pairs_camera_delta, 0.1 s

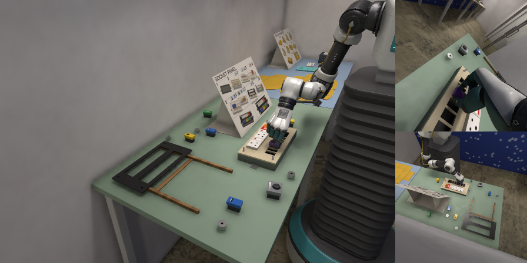R 315 45 1008, -8 84 54, -45 45 -77, 9, tips 15 30 124, 15 63 125, 7 45 63, -11 43 56, -22 42 51. Base. Camera 599, -4 -87 -48

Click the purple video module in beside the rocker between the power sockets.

position x=+0 y=+5 z=+4 rotation rx=+0.2 ry=+0.1 rz=-0.1 grip=-9 thumb thumb_x=+3 thumb_y=+29 thumb_z=-12 index index_x=+6 index_y=-27 index_z=-12 middle middle_x=+0 middle_y=+0 middle_z=+0 ring ring_x=+0 ring_y=+0 ring_z=+0 little little_x=+1 little_y=-1 little_z=+1 | base forward=+0 left=+0 turn_left=+0.0
